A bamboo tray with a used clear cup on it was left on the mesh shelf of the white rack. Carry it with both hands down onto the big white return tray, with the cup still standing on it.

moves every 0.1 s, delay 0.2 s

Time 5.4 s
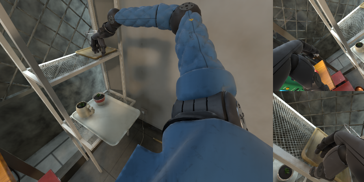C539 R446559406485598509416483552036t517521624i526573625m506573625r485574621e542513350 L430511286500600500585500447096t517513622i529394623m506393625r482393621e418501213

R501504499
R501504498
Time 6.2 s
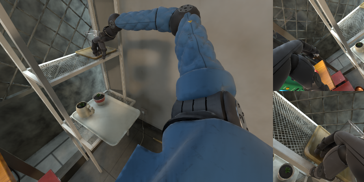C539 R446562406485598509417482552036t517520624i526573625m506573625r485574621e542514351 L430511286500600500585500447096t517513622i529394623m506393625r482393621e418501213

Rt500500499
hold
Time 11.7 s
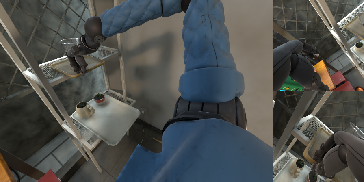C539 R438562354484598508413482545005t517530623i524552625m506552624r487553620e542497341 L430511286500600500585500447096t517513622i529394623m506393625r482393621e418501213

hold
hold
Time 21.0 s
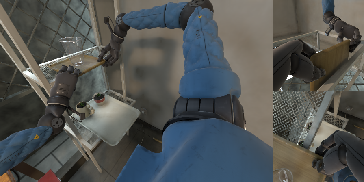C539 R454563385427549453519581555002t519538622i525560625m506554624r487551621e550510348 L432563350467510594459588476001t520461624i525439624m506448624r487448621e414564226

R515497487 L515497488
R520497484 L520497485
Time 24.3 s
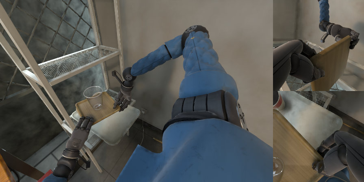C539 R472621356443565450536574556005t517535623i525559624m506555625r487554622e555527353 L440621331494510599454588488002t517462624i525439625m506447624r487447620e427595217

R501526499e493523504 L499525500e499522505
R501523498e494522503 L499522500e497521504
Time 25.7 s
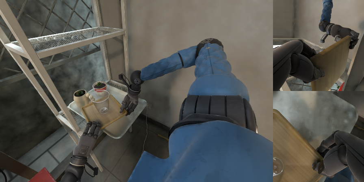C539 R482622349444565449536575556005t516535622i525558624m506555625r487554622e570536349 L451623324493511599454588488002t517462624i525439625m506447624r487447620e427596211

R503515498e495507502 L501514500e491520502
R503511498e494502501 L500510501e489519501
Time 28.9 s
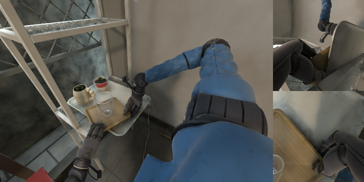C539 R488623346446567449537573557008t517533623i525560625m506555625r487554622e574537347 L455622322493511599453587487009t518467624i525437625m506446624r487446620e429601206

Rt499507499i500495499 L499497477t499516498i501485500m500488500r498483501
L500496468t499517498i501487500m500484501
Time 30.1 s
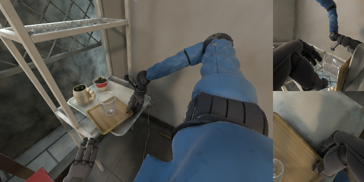C539 R492623351449567447534573559009t516532624i525560624m506555625r487554622e574532347 L457615297493511599453587487044t517484624i526423625m506423624r485423621e417603181

R505498504500499500500
R505498504500498499500
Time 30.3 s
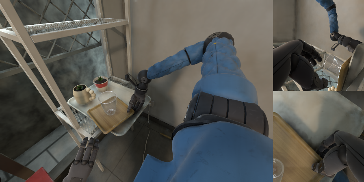C539 R493623352449567446533573559009t516532624i525560624m506555625r487554621e574531346 L457615297493511599453587487044t517484623i526423625m506423624r485423621e417603181

R504498503
R504498503501499499500
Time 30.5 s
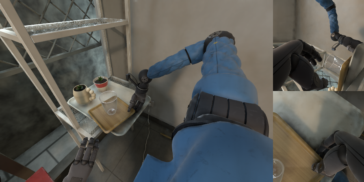C539 R493623353450567445532574560009t516532624i525560624m506555625r487554621e574531346 L457615297493511599453587487044t517484623i526423625m506423624r485423621e417603181

R505498504501499500500
R505498504501498500500
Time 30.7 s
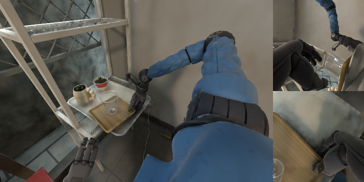C539 R494623354450567445532573560009t516532624i525560624m506555625r487554621e574531346 L457615297493511599453587487044t517484623i526423625m506423624r485423621e417603181

R504498504
R504498503
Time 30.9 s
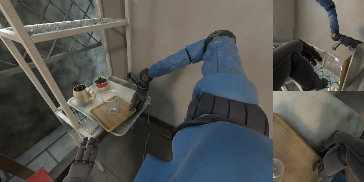C539 R495623355451567444531573561009t516532624i525560625m506555625r487553621e574530346 L457615297493511599453587487044t517484623i526423625m506423624r485423621e417603181

R504498503t501506498r500498499
R503498503
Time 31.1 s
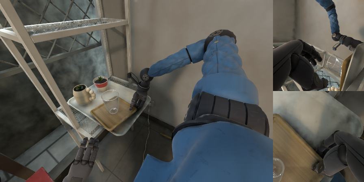C539 R495623356451567444531573561010t516532624i525561625m506555625r487553621e575530346 L457615297493511599453587487044t517484623i526423625m506423624r485423621e417603181

R502498502
R502498501
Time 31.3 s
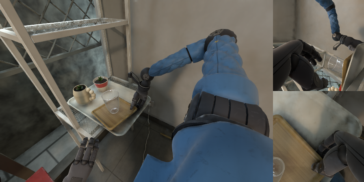C539 R496623357451567444531573561010t517532623i525562625m506554625r487552621e575530346 L457615297493511599453587487044t517484623i526423625m506423624r485423621e417603181

R503498501
R503498502
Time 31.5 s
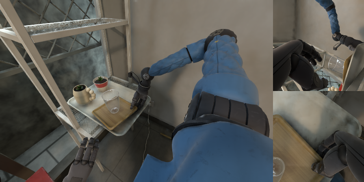C539 R497623358451567444531573561009t517532623i525561625m506554625r487552621e575530346 L457615297493511599453587487044t517484623i526423625m506423624r485423621e417603181

R503498502
R503498502
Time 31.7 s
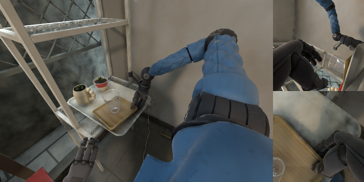C539 R497623358451567444531573561009t517532623i525561625m506554624r487552621e575529346 L457615297493511599453587487044t517484623i526423625m506423624r485423621e417603181

R502498502
R502498501
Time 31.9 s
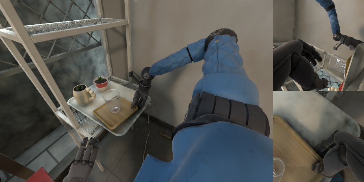C539 R498623359451567444531573561009t517532623i525560625m506554624r487553621e575529345 L457615297493511599453587487044t517484623i526423625m506423624r485423621e417603181

R502498501
R503498502
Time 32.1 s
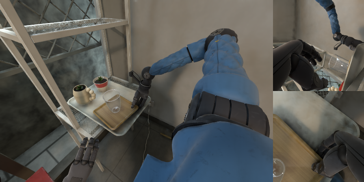C539 R498623360451567444531573561008t517532623i525560624m506554624r487553621e575529345 L457615297493511599453587487044t517484623i526423625m506423624r485423621e417603181

R503498502
R503498502
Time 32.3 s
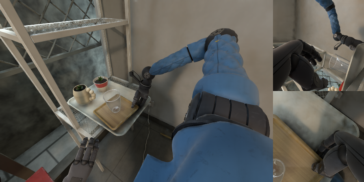C539 R498623360451567444531573561008t517532623i525559624m506554624r487553621e575529345 L457615297493511599453587487044t517484623i526423625m506423624r485423621e417603181

R503498502t500506499
R503498502500500499500
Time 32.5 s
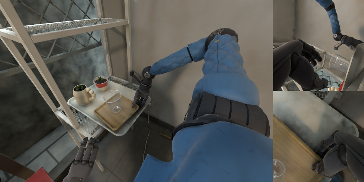C539 R499623361451567444531573561008t517532623i525559624m506554624r487553621e575529345 L457615297493511599453587487044t517484623i526423625m506423624r485423621e417603181

R502497502
R502498501i500499500
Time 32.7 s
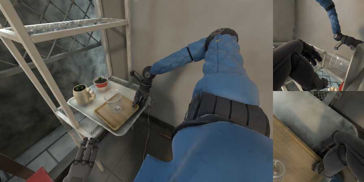C539 R499623362451567444531573561008t516532623i525559624m506554624r487553621e575529345 L457615297493511599453587487044t517484623i526423625m506423624r485423621e417603181

R502498501
R502498500
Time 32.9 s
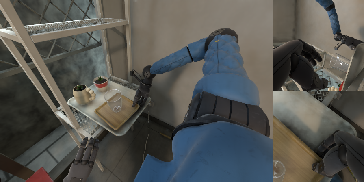C539 R499623362452567444531573561008t516532624i525559624m506554624r487554621e575529345 L457615297493511599453587487044t517484623i526423625m506423624r485423621e417603181

hold
hold
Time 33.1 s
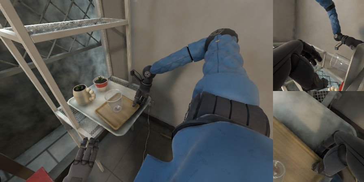C539 R500623363452567444531573561008t516532624i525559624m506554624r487554621e575529345 L457615297493511599453587487044t517484623i526423625m506423624r485423621e417603181

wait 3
L500499499
hold
hold
R501497498504500495500t501505499 L500498499
R500496498508501491500t501502500i500499500m500499500r500499500
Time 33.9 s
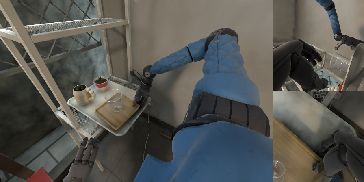C539 R500623363452567444531573561008t516532624i525559624m506554624r487554621e575529345 L457616297493511599453587487044t517484623i526423625m506423624r485423621e417603181

R499496497509502489500t500499500i500501500m500501500r500500499
R499497497509502489500r500499499
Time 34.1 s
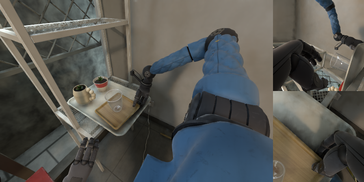C539 R500623362455572447534569564008t516532624i525559624m506555625r487554621e574528346 L456615297493511599453587487044t517484623i526423625m506423624r485423621e417603181

R500497498508501491500m500500499r500500499e491504505
R500497499506501493500m500499499r500498499
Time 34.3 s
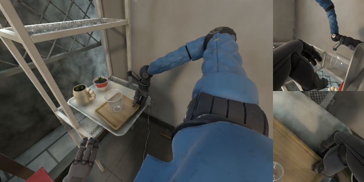C539 R500623362459577451539563567010t516531624i525560625m506556625r487556622e573528346 L456615297493511599453587487044t517484623i526423625m506423624r485423621e417603181

R501497498505501494500t500499500i500501500m500501499r500500499
R501498499505501494500i500502500m500502499r500500499
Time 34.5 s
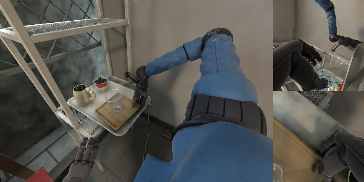C539 R499623363465583457545555570014t516529624i525561625m506557625r486558622e571529347 L456616297493511599453587487044t517484623i526423625m506423624r485423621e417603181

R501498499504500495500t501494499i501507499m500510498r499505498
R501498499503500496500t501499499i500503499m500507498
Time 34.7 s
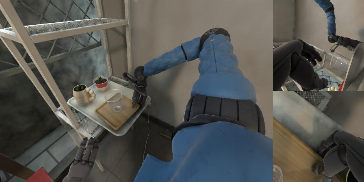C539 R499623363468586461548551572016t516528624i525562625m506559625r486559622e569529348 L456616297493511599453587487044t517484623i526423625m506423624r485423621e417603181

R502497499503501496500t501496500i500505500m500510499r499510499
R502497499503501495500m500505501r499508500
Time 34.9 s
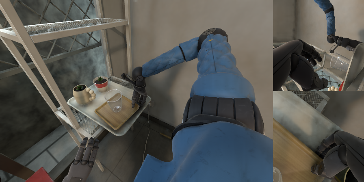C539 R500623363471588463549547573023t516525623i525566624m506564624r486561621e568529348 L456616297493511599453587487044t517484623i526423625m506423624r485423621e417603181

R501497500504500496500t500498500i500503500
R501497500503500497500t500499500i500503500m500501501r500503501
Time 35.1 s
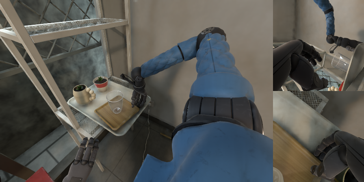C539 R500623363473590465552544574028t517524623i525568624m506569624r486567620e566528349 L456616297493511599453587487044t517484623i526423625m506423624r485423621e417603181

R502495500i500502500
R502493500501500499500t500499500r500501500
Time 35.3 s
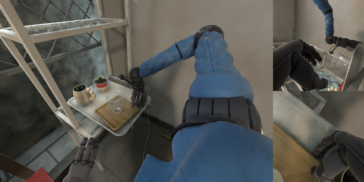C539 R500623363476592468553540575031t517523623i526569624m506571624r485570621e564526349 L456616297493511599453587487044t517484623i526423625m506423624r485423621e417603181

R502488500
R501481500t500499500i500501500m500501500r500501500
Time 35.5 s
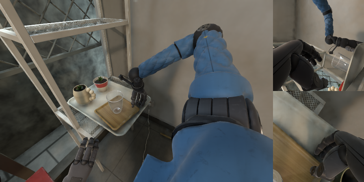C539 R500622364477592468553539575032t517523623i526571625m506571625r485571621e564526349 L456616297493511599453587487044t517484623i526423625m506423624r485423621e417603181

R502475499
R504470500t500498500i500502500m500502500r500502500
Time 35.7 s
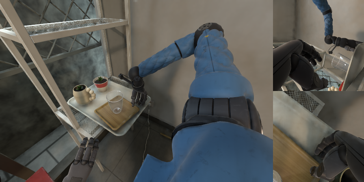C539 R500620364477592469553539575032t517522623i526571625m506571625r485571621e565525349 L456616297493511599453587487044t517484623i526423625m506423624r485423621e417603181

R511466504
R517465508t500497500i500502500m500502500r500502500
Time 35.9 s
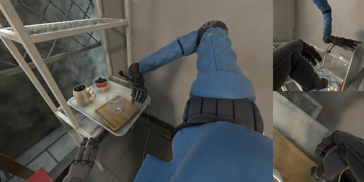C539 R501614364477592469553539575033t517522623i526572625m506572625r485572621e568522347 L456616297493511599453587487044t517484623i526423625m506423624r485423621e417603181

R520468510t500498500
R520472509i500502500m500502500r500502500
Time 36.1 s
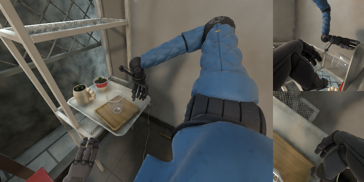C539 R502608365477592469553539575035t517521623i526573625m506573625r485573621e570520345 L456616297493511599453587487044t517484623i526423625m506423624r485423621e417603181

R516479507t500499500
R511485505
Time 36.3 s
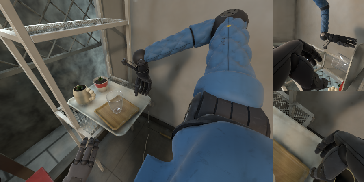C539 R508600368477592469553539575038t517519623i526574625m506574625r485574621e575513340 L456616297493511599453587487044t517484623i526423625m506423624r485423621e417603181

R506492502
hold
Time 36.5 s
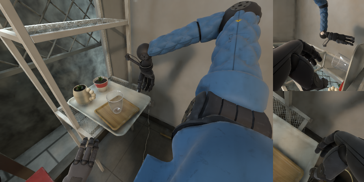C539 R511596370477592469553539575040t517519623i526575625m506575625r485575621e577511338 L456616297493511599453587487044t517484623i526423625m506423624r485423621e417603181

hold
hold
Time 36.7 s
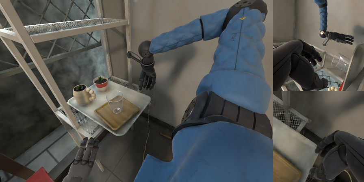C539 R512595370477592469553539575040t517519623i526575625m506575625r485575621e577511337 L456616297493511599453587487044t517484623i526423625m506423624r485423621e417603181

hold
hold
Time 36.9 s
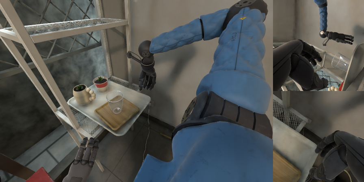C539 R512595370477592469553539575040t517519623i526575625m506575625r485575621e577511337 L456616297493511599453587487044t517484623i526423625m506423624r485423621e417603181

hold
hold
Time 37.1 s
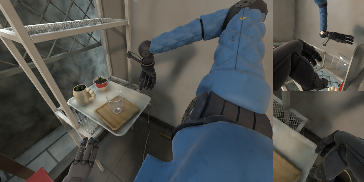C539 R512595370477592469553539575040t517519623i526575625m506575625r485575621e577511337 L456616297493511599453587487044t517484623i526423625m506423624r485423621e417603181

hold
hold
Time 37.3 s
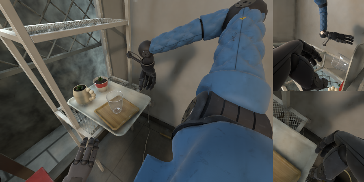C539 R512595370477592469553539575040t517519623i526575625m506575625r485575621e577511337 L456616297493511599453587487044t517484623i526423625m506423624r485423621e417603181

hold
hold
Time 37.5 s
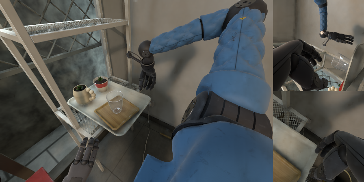C539 R512595370477592469553539575040t517519623i526575625m506575625r485575621e577511337 L456616297493511599453587487044t517484623i526423625m506423624r485423621e417603181

done
